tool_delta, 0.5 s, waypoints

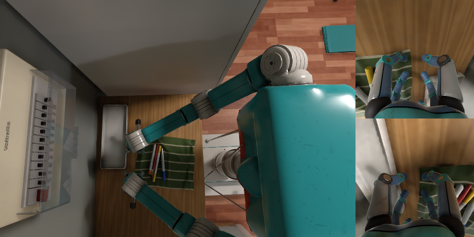R -193 1087 80, -21 98 1, 65 15 -74, 44, tips 0 -28 123, 28 0 123, 0 29 123, -29 0 123. L -198 1088 -85, -21 98 0, -70 -15 -70, 44, tips 0 29 123, 29 0 124, 0 -29 123, -29 0 123. Base. Camera 1111, 0 98 18, 100 0 0

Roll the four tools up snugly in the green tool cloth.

R504506509500500500483t500509500i492500500m500492500r511500499 L502494509500500500480t500489499i489500499m500510500r509500500 B500500500
